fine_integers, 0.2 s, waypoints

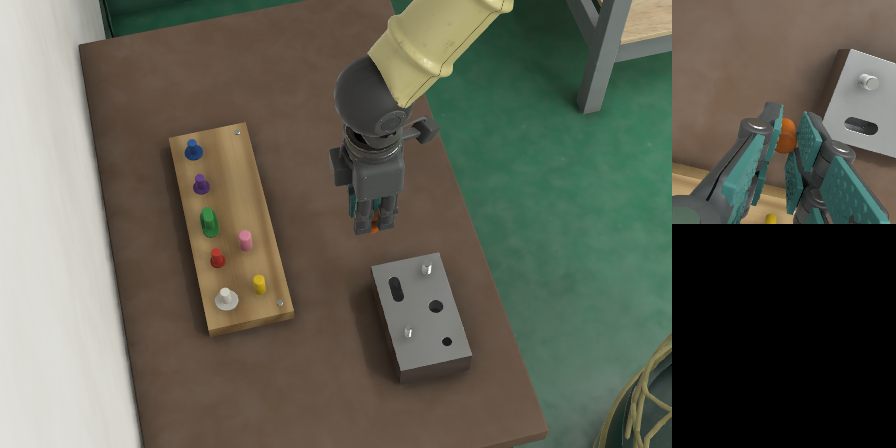R 702 10 928, 0 0 -100, -34 94 0, 15. Camera 632 761 2097, 8 -53 -85, -99 -13 -2
70208,995,92751,-5496,30898,-47,1468

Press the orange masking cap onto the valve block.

66428,2888,92832,-5512,30962,5,0
